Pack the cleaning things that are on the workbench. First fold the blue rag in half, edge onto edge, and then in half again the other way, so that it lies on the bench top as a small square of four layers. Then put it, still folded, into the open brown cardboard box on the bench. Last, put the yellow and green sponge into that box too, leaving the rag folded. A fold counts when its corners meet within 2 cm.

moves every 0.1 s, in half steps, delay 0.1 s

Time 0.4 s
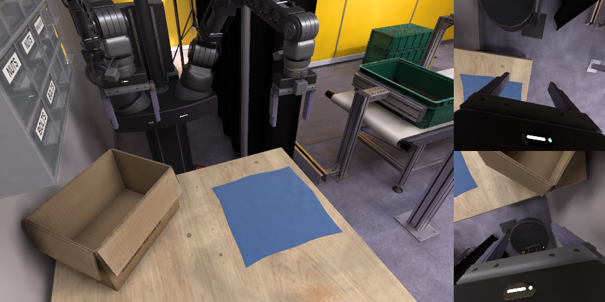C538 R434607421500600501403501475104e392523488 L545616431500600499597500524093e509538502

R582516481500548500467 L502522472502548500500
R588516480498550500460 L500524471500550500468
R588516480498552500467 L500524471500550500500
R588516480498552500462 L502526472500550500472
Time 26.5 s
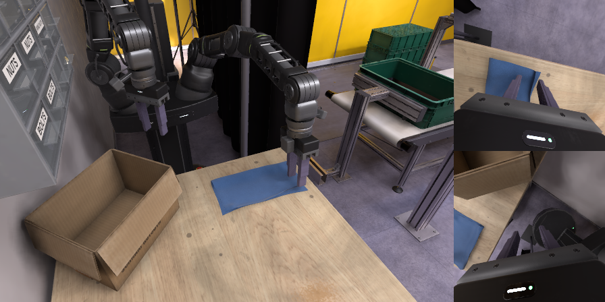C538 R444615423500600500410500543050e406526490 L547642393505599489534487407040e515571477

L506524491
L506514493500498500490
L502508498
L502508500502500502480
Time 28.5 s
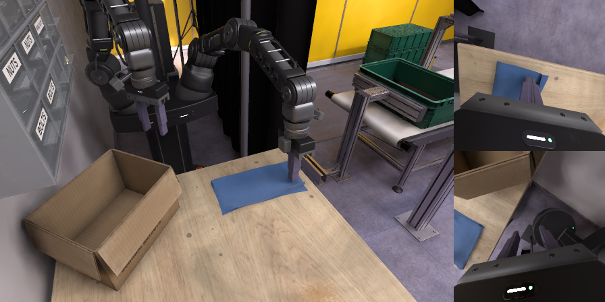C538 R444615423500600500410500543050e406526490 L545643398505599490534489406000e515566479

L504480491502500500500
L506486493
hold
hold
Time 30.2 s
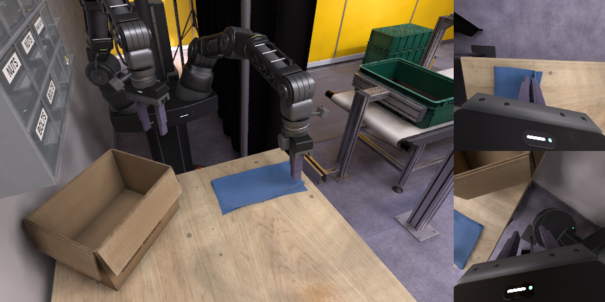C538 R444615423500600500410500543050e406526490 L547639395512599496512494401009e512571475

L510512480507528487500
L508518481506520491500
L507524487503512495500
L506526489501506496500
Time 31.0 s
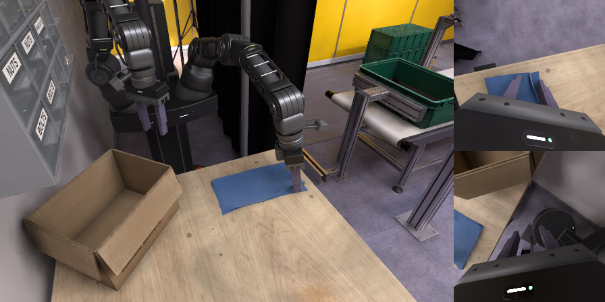C538 R444615423500600500410500543050e406526490 L547646393521598497491499400040e509575472

L506506501
L506506501502500500490
L504506501502500502490
L506506501500500502490
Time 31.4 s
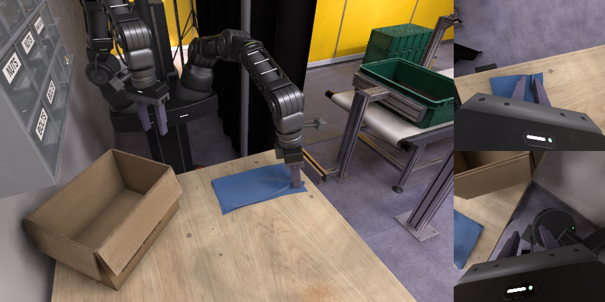C538 R444615423500600500410500543050e407526490 L548646395521598498491500400016e510572474

L506506501500500500494
L505506503500498500495
L504508501
L504508499502500500500
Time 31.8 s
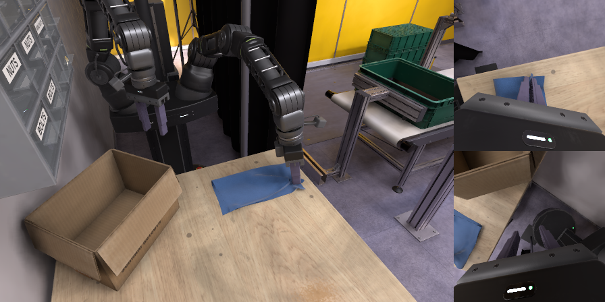C538 R444615423500600500410500543050e407526490 L548645397521598497491499400005e511569475

L504508499
L504508499502500500490
hold
L505506497
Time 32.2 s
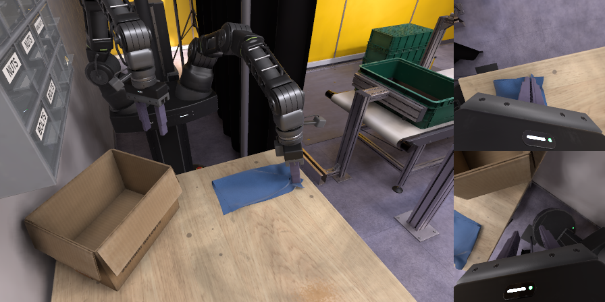C538 R444615423500600500410500543050e407526490 L548645398521598498491500400002e511568476

L505498495
L505490495
L504482493
L504478491
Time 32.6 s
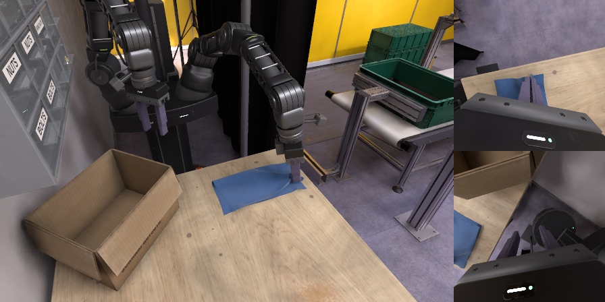C538 R444615423500600500410500543050e407526490 L548644398521598498491500400002e511568476

L504480491
L504486491
L506494493
L506500493
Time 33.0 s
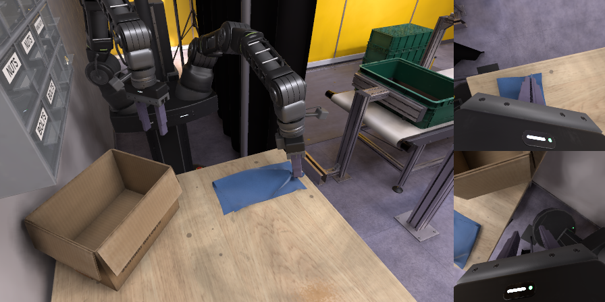C538 R444615423500600500410500543050e406526490 L548639397521598498491500400002e510567476

hold
hold
L505506487498500500500
L508508481496500499500
L509512477496500499500
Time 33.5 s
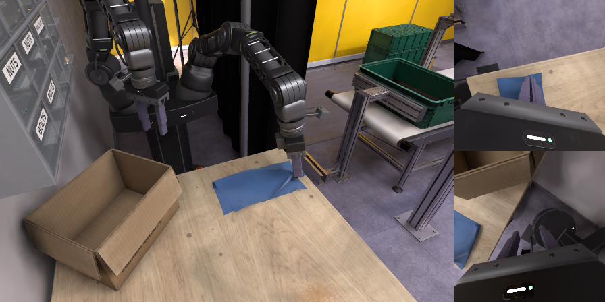C538 R444615423500600500410500543050e406526490 L548639397521598497491499400002e510568476

L511514476496500499500
L511514476496500499500
L509514477496500499500
L508512481
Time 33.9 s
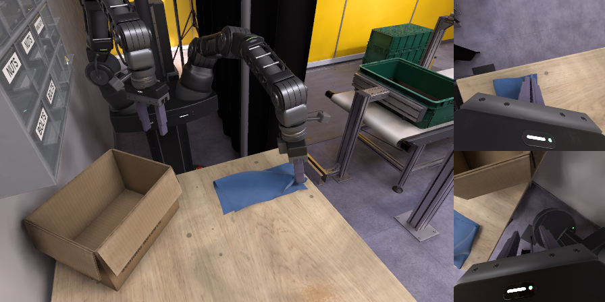C538 R444615423500600500410500543050e406526490 L549641394522597495491497400002e510571474

L508510483498500500500
L507508487
hold
hold
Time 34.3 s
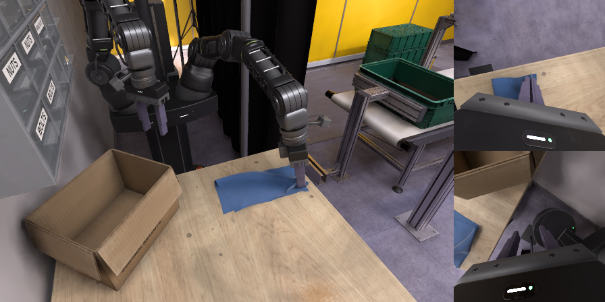C538 R444615423500600500410500543050e406526490 L550643392522597493491495401002e510573474

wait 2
L500504490
L496504489
L490502488
L488502487
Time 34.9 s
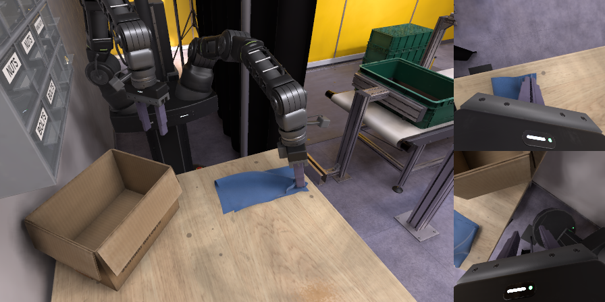C538 R444615423500600500410500543050e406526490 L549643391522597493491495401002e510573473

L488502487
L488502487
L490502488
L494502489
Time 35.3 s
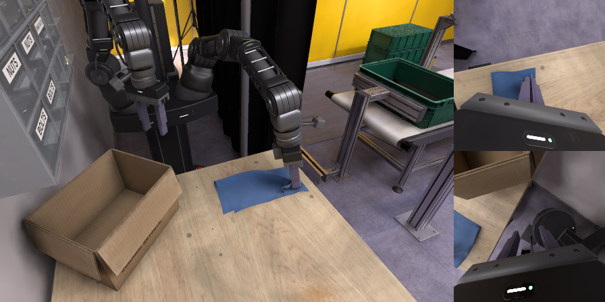C538 R444615423500600500410500543050e406526490 L546643390522597493491495401002e508572473

L498504489
hold
hold
L506502493
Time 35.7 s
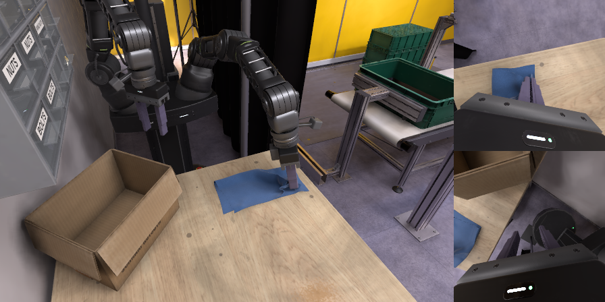C538 R444615423500600500410500543050e406526490 L544643389522597493491495401002e508572473

R508502493500498500493
R526506485500488500500
R549510473498476500478 L508504493
R573514464498466500500 L509504494500500502500
R587518457498458500474 L508504493
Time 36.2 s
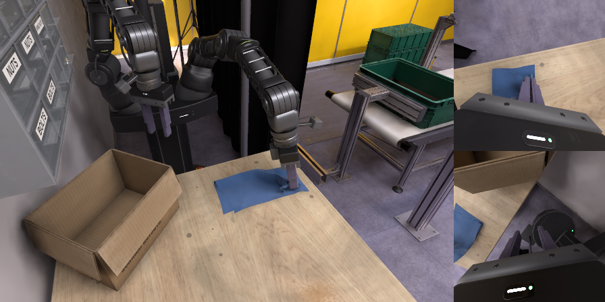C538 R448616421500600500407500537044e411528487 L544643390522597493491495401002e508572473

R594522450496452499500 L508504493499500504500
R597524449497452497486 L508504493
R592526444493452496500 L508504493499500504500
R585532438489454496500 L508506493
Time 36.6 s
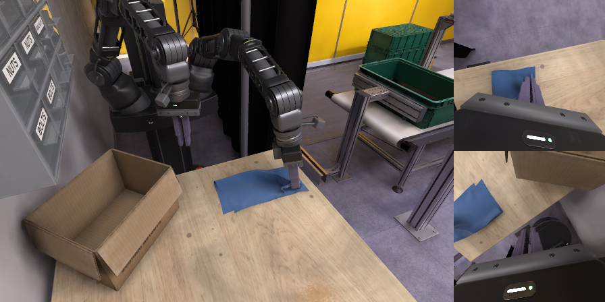C538 R469621412501600499400501500004e424538477 L545643390520598492491493401002e509572474

R580538433485456493500 L509506496499500504500
R573542426481458492500 L509504496499500504500
R570542423479460492500 L509504496499500504500
R570544423480460490500 L509506494
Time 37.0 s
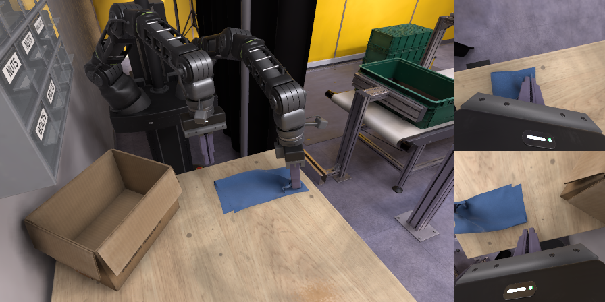C538 R486629399506599491406503466004e433551467 L546644390518598491491492401002e511571474

R570544423480460490500 L508504493500500502500
R567540424479462492500 L506504493500500502500
R557532434481470492500 L508504493500500502500
R546526446485478493500 L507504495500500502500
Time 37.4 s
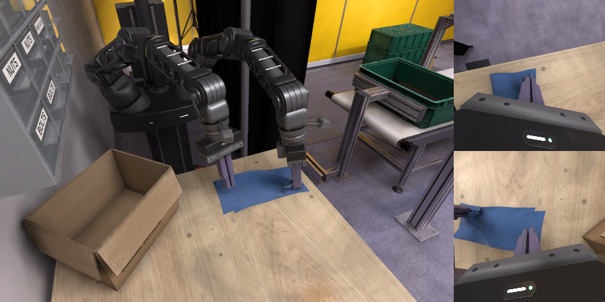C538 R498637386516597482419502442004e437566458 L547644391516598490491491401002e511571475

R530514465491486496500
hold
L506502493
R508502491
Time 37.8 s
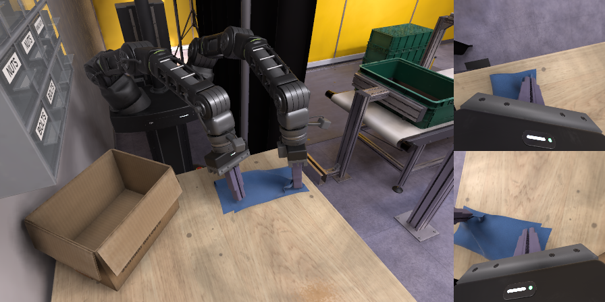C538 R505642378523595477428500430004e437572455 L547644391516598489491491401002e512571475

hold
R508508490 L506506493
R507514487 L508508493
R507516485 L508510493
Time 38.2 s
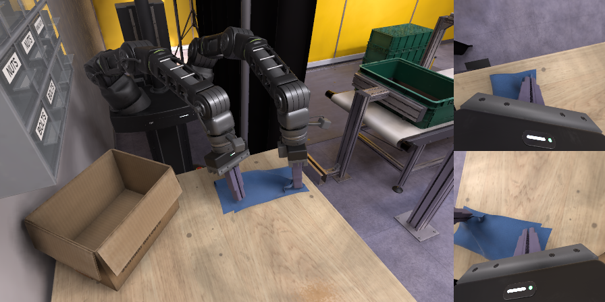C538 R505642378523594476428500430004e437572455 L547644391516598490491491401002e512571475

R507516487 L508510493
R506514489 L507510495
R506510491 L507508495
R504506493
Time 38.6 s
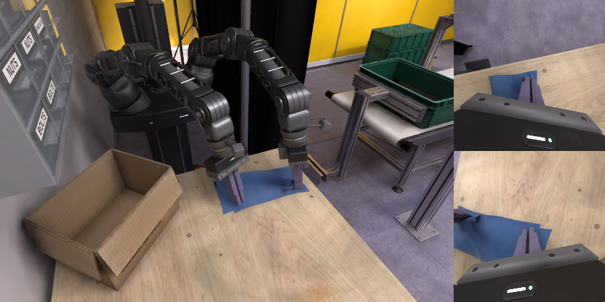C538 R505645377523594476428500430004e437573454 L548645391516598489491491401002e512571475

R500506492502500502500
R496506489503500503500
R492504488503500505500
R490504490503502505500
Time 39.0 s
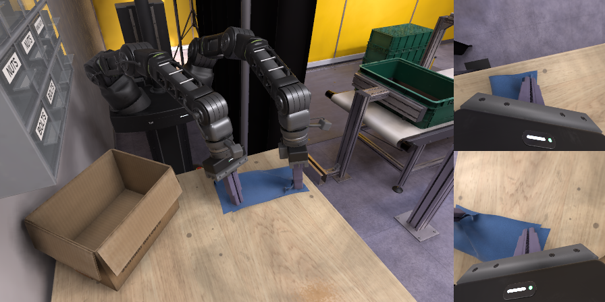C538 R504645377522595477428500430004e437573454 L548646391515598489491491401002e513571475

R490504490
R490504488503500503500
R492504488503500505500e488466508
R494504491e492460510
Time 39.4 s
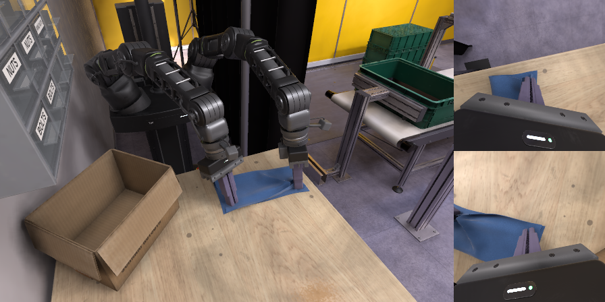C538 R500645377520596479428500430004e436572453 L548645391515598489491491401002e513571475

R496504489502500502500
R500504490502500502500
hold
hold
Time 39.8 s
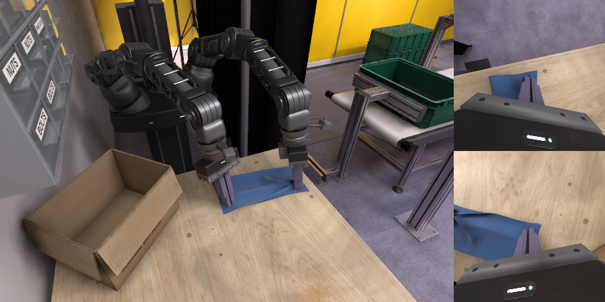C538 R498645377519596480428500430004e436573453 L548646391515598489491491401002e513572475

L508502491500500502500
L509498488501500504528
L509494488501500506500
L507496487499502504500
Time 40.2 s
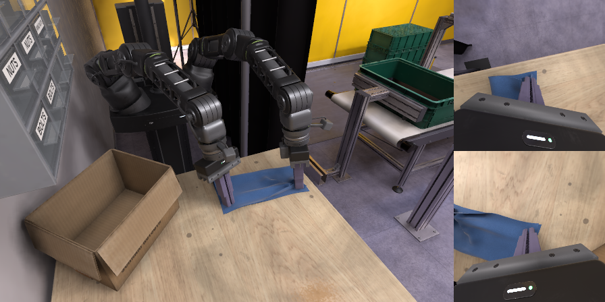C538 R498645377519596480428499430004e436573453 L549645391514598490491491401002e513573475

R506504491 L507496487497502503500
L507498487497500503500
L507498487499500504500
L507500487499500506500
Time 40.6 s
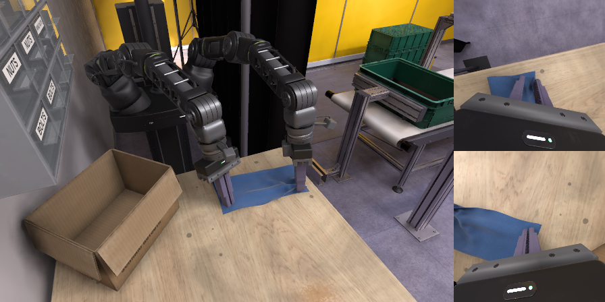C538 R498645377518596480428499430004e436573453 L549643390511599488491489401029e514575475

hold
hold
hold
hold
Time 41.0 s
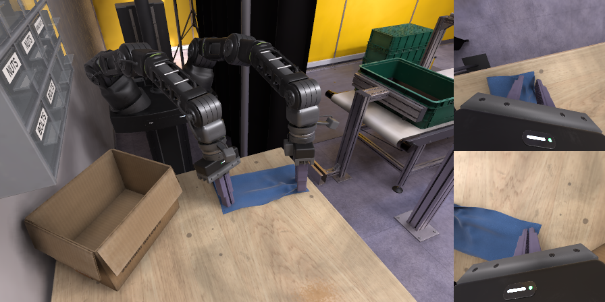C538 R498645377518596480428499430004e436573453 L549643390508599487491488401030e514576475

L511502478488502498500
L513500466478502495500
L514498464477500493500
R508502491 L516502463477500491500
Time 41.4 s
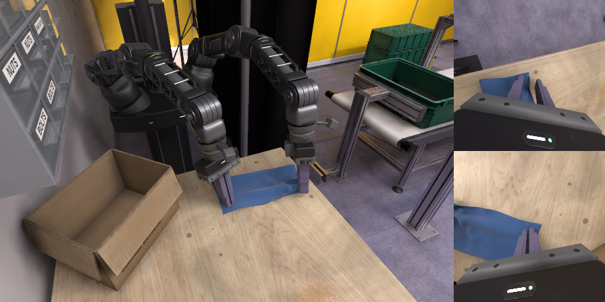C538 R498645377518596480428499430004e436573453 L550643387510597479490480403030e516571477

R505486495 L516502463475500491500
R502466502502504502500 L515500466477498493500
R490450520507512504500 L507486479492488500500
R477444540511520504500 L498474489504478509500
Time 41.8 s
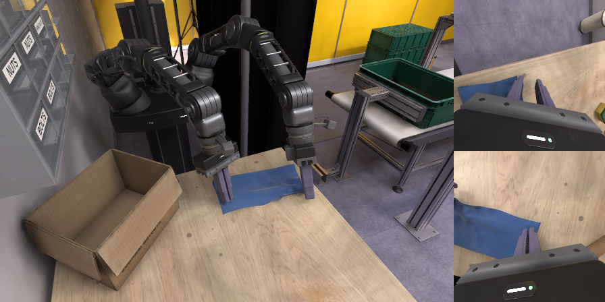C538 R496640378517597481426499432004e436570454 L553642380517591462490464407030e517565481

R463442560517530508500 L485472493509466516500
R449444575521540508504 L478478495508456520500
R440450579519544508500 L470488496504448519500
R434456578517546508515 L462496498502446519500
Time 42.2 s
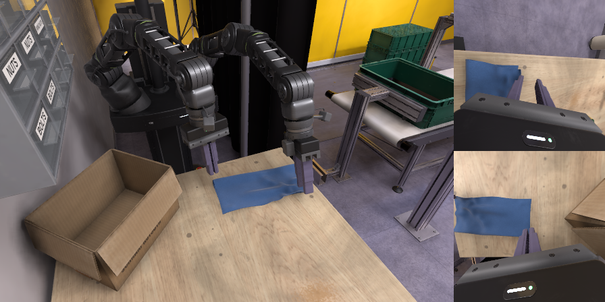C538 R485627393509599489412503453004e432555462 L548636380515595471522468408030e513569477

R428466571515548507500 L459498500502446519500
R423474563513548505522e438420569 L461496500501446516500
R421480557509550504500e432426569 L460498498501446516500
R419482554507550504517 L459498500500446518500
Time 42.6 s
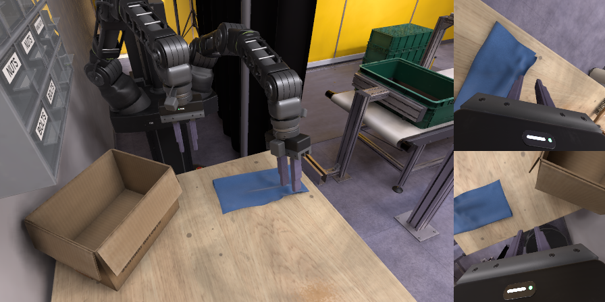C538 R468620408503600496401503488031e423539475 L538634381513596477562474426030e508568475

R419484552505548503500 L458498497500446518500
R422486549505546503510 L457498499500446518500
R436488540505540503500 L453500498500446518500
R453492529503530503500 L445500501503446517503
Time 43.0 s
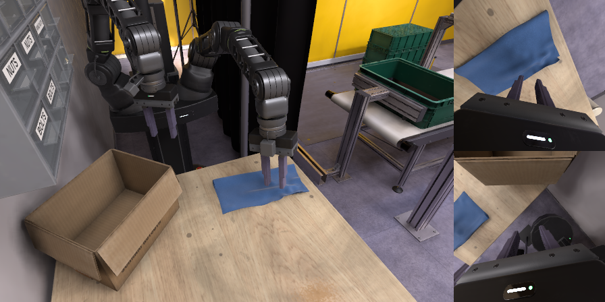C538 R449616420502600499403502524050e410528486 L528633382508598481590484458030e504566474

R477496513503516503500 L430502502505446515500
L418502503505448513506
R503502495500502502500 L411504506506448511500
L407506507508450512508
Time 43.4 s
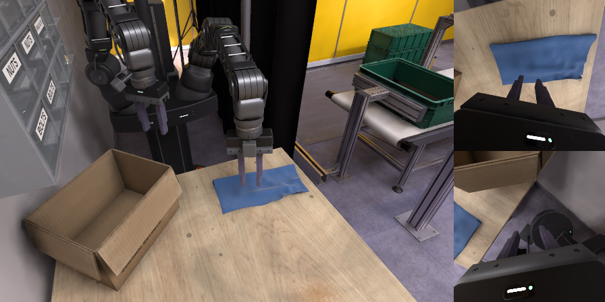C538 R444615423501600501406501534050e405526489 L513633383505599486600494493030e497563473

R503500497500500502500 L419506505506458509500
L440506502505470507500
R505500495 L469504500503484505500
L493504496
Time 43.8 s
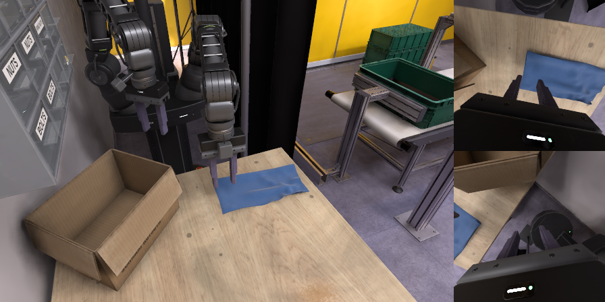C538 R444615423500600500406500534050e405526489 L494634385501600491597501526038e489560473

hold
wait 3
R503498495
R504496493 L501502494
hold
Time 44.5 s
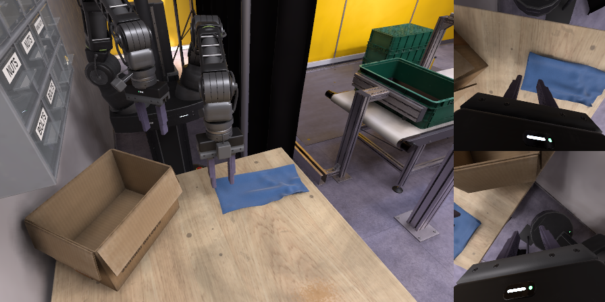C538 R444615423500600500406500534050e405526489 L493634385501600491596501527038e488561472

hold
hold
L501518496502500498500
L500534498505500497500
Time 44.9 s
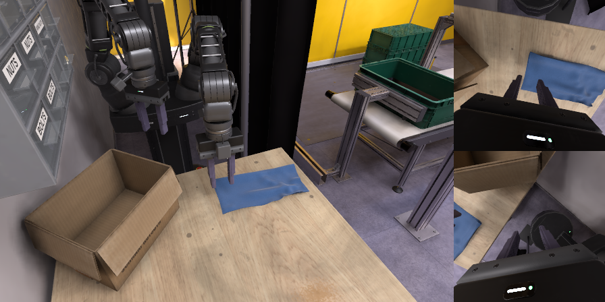C538 R444614423500600500406500534050e405526489 L493634384501600491596501527038e488561472

L498544498507500497500
L501546496507500497500
L501540496507500497500
L501532496
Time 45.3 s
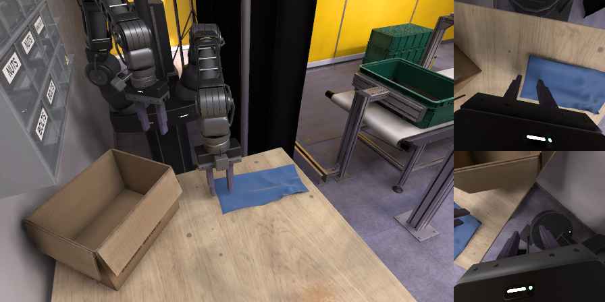C538 R444614423500600500406500534050e405526489 L492643385503600496596498527038e487566470

L503524495502500498500
L505518495502500500490
L507510495
L511510496500500500481
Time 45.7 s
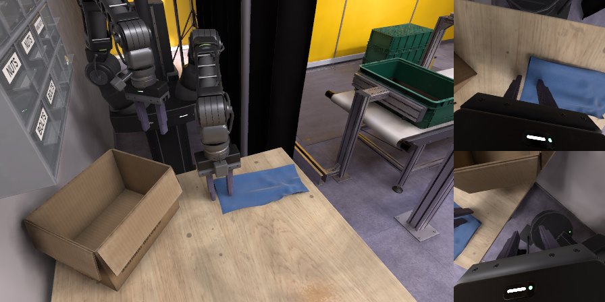C538 R444614423500600500406500534050e405526489 L492646385504600498596497527038e487569468

L513510497500500498500
L511510496502500498476
L509510498502500498500
L509510498502500498492
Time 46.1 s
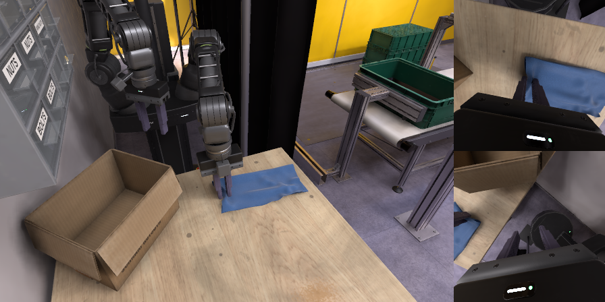C538 R444614423500600500406500534050e405526489 L494646385505600498596495526015e487570468

L509512498502500500495
L509512498
L509512496
L509512496
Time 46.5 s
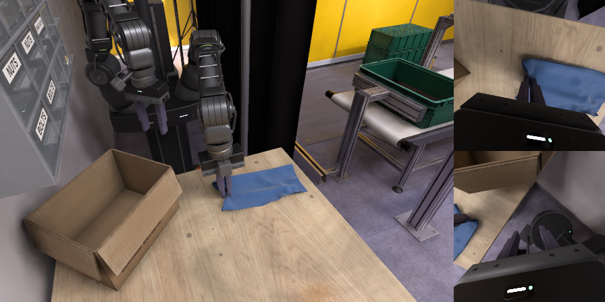C538 R444614423500600500406500534050e405526489 L495646386506600499596494526006e487570468

hold
L507512497
L507512497
L509510498
